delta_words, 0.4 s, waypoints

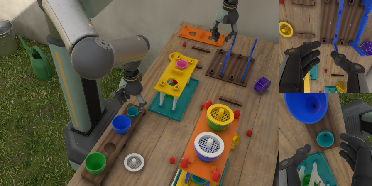R -40 852 750, 0 100 0, -75 0 66, 67, tips 0 -43 145, 23 41 147, 0 41 147, -23 41 146. L 367 741 1053, 0 100 1, 90 0 -43, 24, tips 0 22 145, 23 -20 146, 0 -20 146, -23 -20 146. Base. Camera 943, -1 72 69, 100 1 0

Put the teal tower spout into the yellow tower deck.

R down 38 close 1t500500500i500501500r500500500 Lt500500500i500500500m500499500r500499499 B500500500
